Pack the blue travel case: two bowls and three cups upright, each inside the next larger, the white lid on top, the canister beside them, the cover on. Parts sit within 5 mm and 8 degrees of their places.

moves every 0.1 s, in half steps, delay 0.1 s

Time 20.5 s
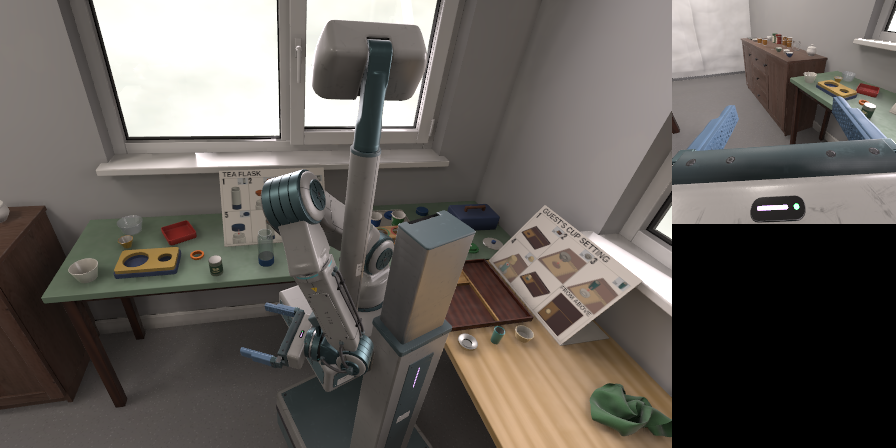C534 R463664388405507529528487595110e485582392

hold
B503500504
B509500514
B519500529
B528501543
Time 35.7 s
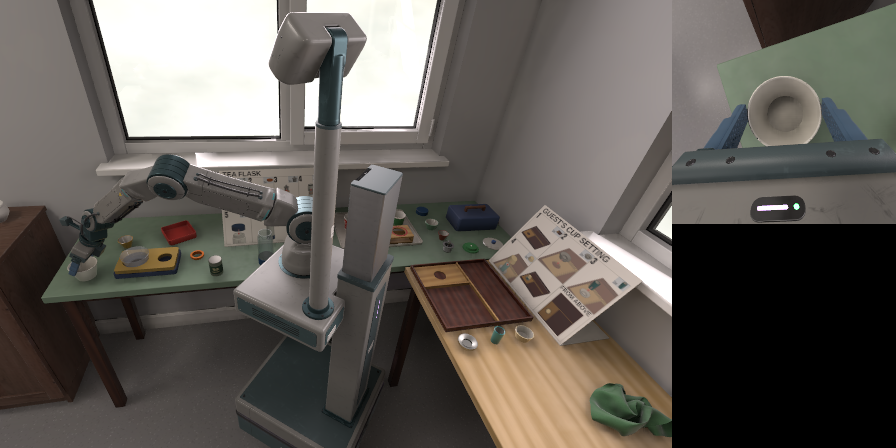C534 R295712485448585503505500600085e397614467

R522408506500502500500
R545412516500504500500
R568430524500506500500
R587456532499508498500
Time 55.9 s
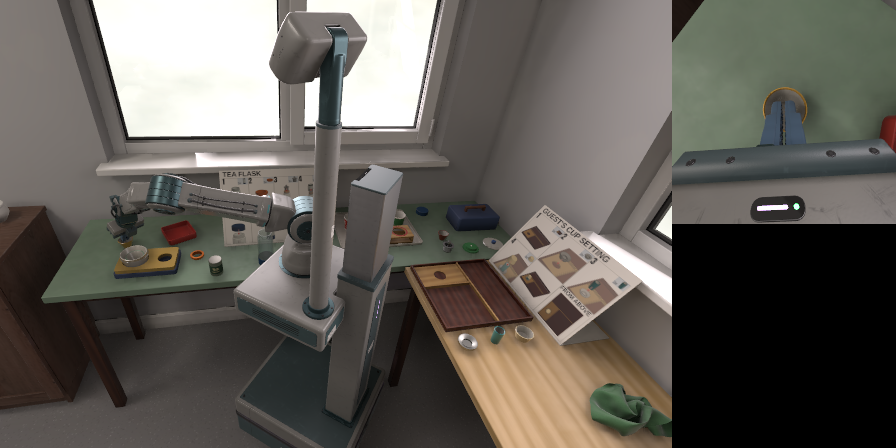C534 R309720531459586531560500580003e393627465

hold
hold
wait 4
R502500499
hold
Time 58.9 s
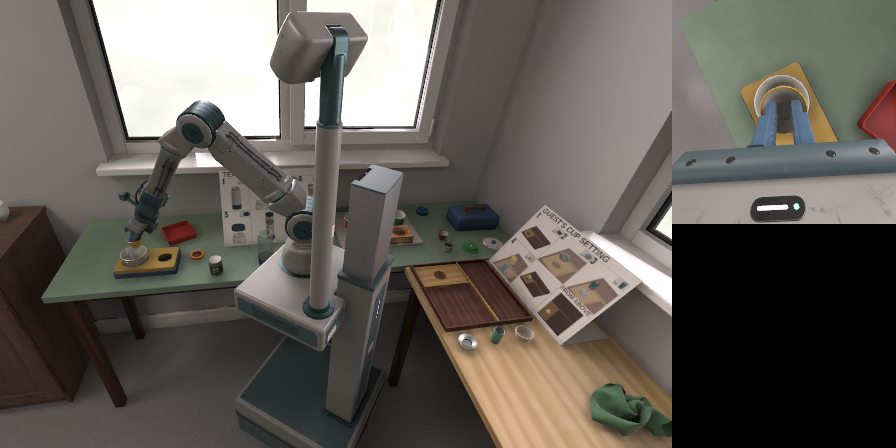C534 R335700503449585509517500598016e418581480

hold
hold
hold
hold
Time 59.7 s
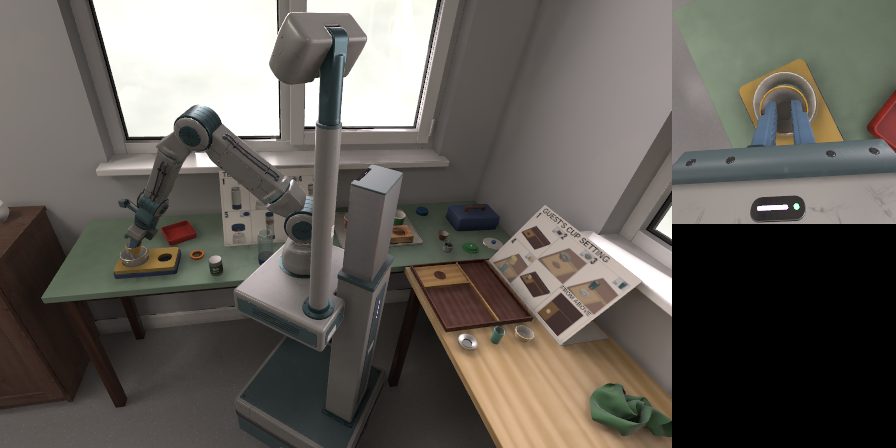C534 R333706502449586508517500599016e415585481

R491544502
R494536502
R498528501
R500520500
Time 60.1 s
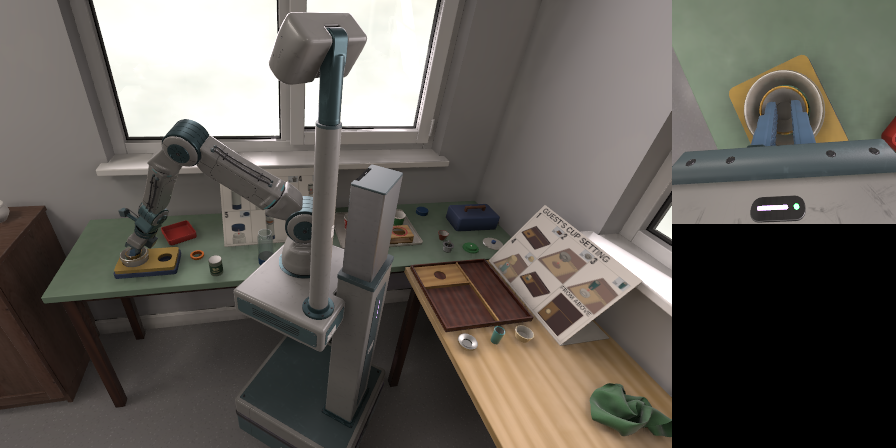C534 R331716503449586508517500599016e408593476

R500512497
hold
R501500502
hold
R500500500500500500492
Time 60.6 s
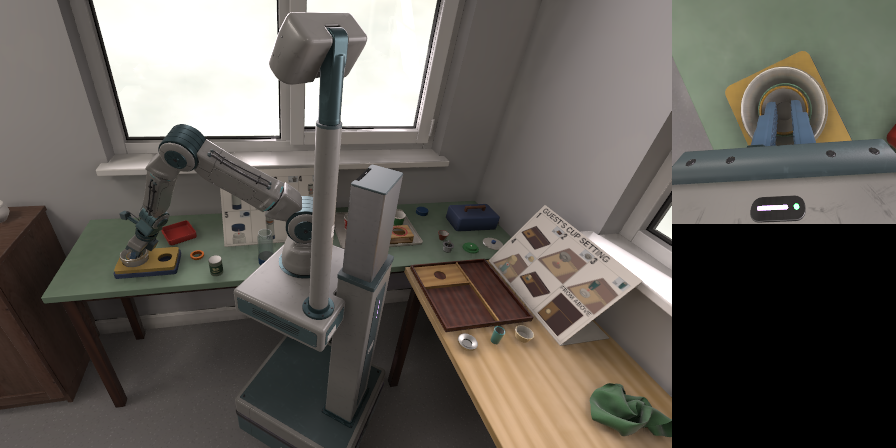C534 R332718503449586508517500599016e406596473

hold
hold
hold
R500496500
R500476500
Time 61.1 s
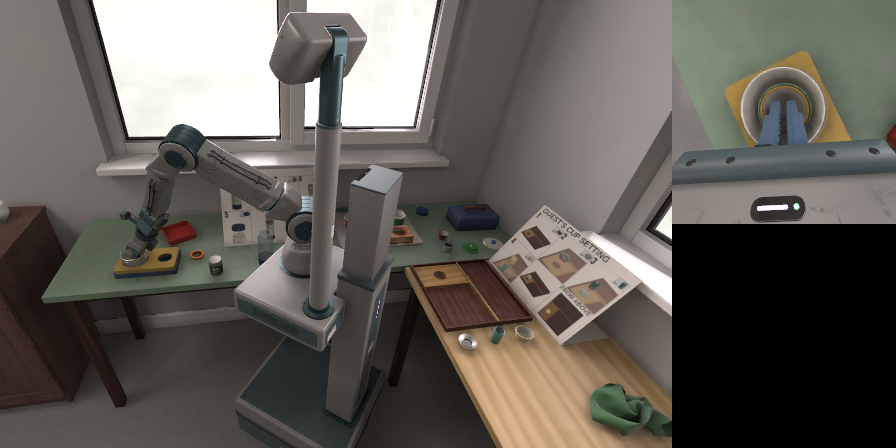C534 R332718503449586508517500599006e406596473

R504452502500500500504
R509440508500502500504
R515438514499504498497e542450546
R516440518499504498500e535458496
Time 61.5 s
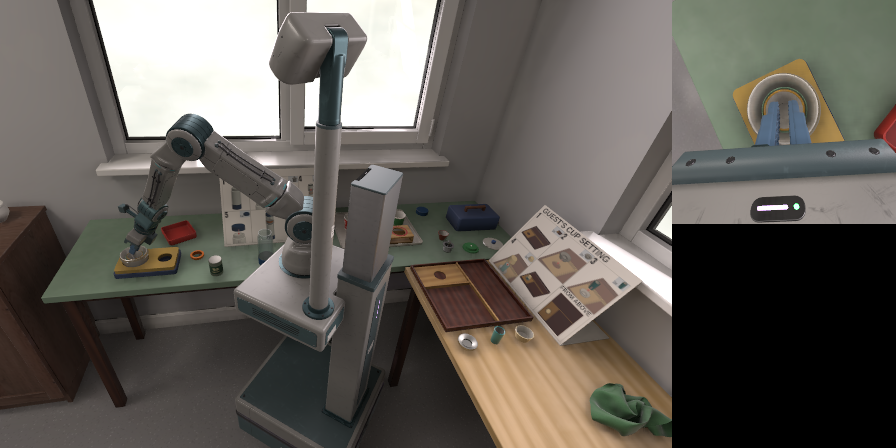C534 R332709503449586509517500598010e411588479

R530436530500510500494e534460459
R562428556502520499500e550450467
R590418585500526500500e566440485
R601416597500530500500e569442488
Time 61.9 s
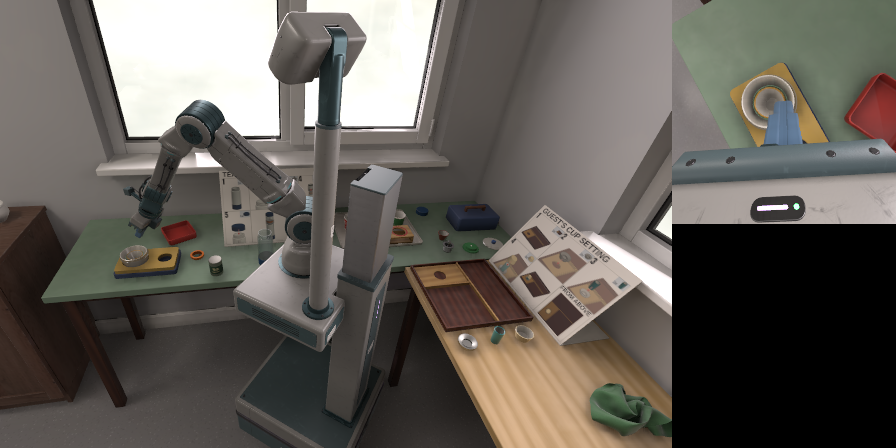C534 R339695511450586513525500597000e420578476

R600418595499530498500e566450485
R601420594499530498500
R604422597502532499500
R605422596502532499500
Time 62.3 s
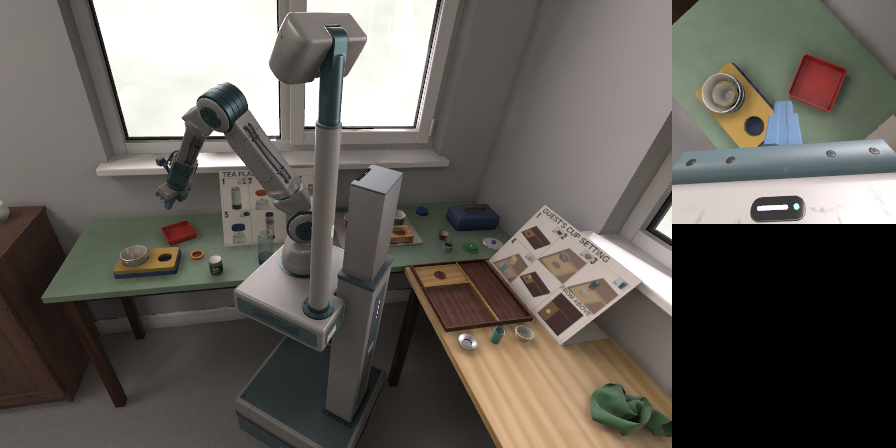C534 R361677531454586523546501589000e436567474

R607426595500532497500
R614432597499534498500
R618440596500536500500
R621446594502538499500
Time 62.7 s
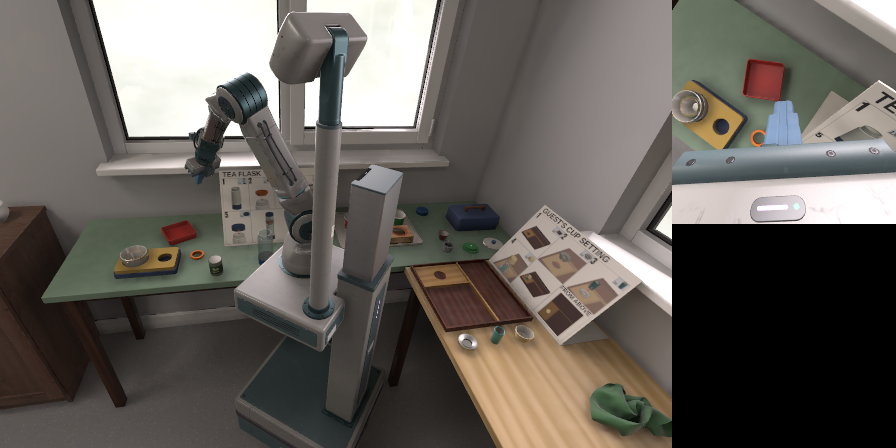C534 R384661552461586533566501575000e448560473

R626454593502538499500
R629464591502538499500
R636474587500540497500
R640484582500542497500
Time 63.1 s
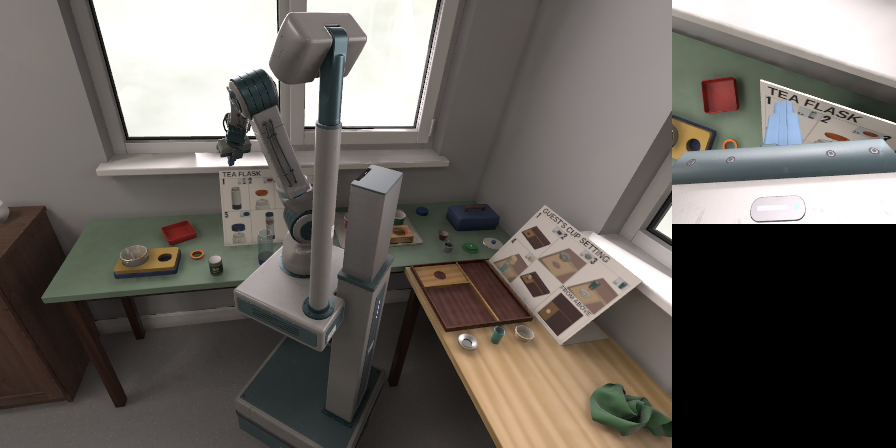C534 R410651572471586543584501555000e453558474

R643492577502542499500
R650498569502544499500
R653498557500544500500
R654498544500544500500
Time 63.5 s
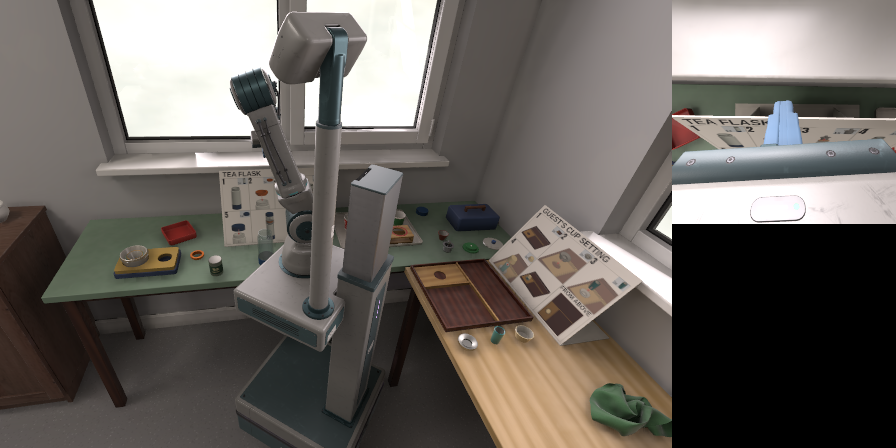C534 R442649589487586550597500526000e451559481

R658500533502544499500
R661500521500544497500
R662500508499544498500
R662500498500542500500e515504546
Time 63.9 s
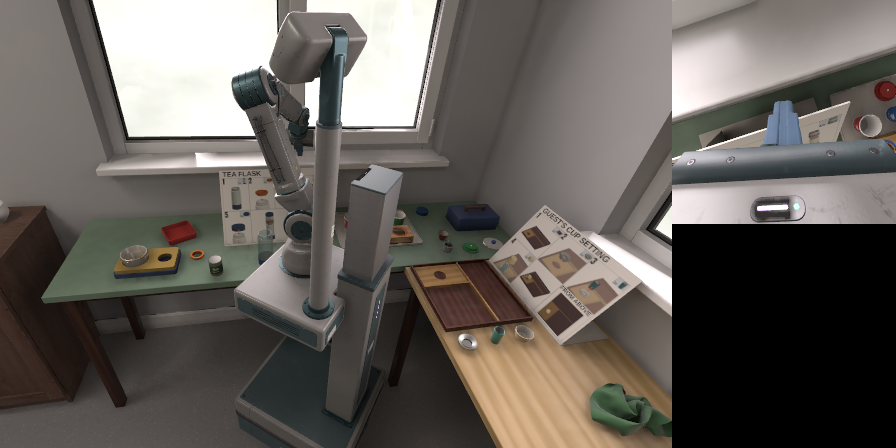C534 R476649597503586551600500493000e451560491

R661504491502542499500e523502548
R661512484500540497500
R657522479499540498500
R655532476500538500500
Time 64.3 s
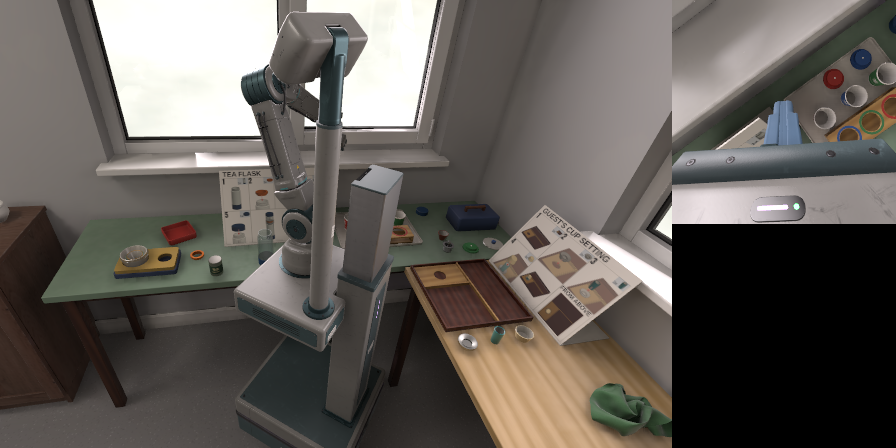C534 R511650595519586548593500463000e456561502

R652542473500536500500
R650550469500534497500
R645556470500534497500
R641562468500532500500
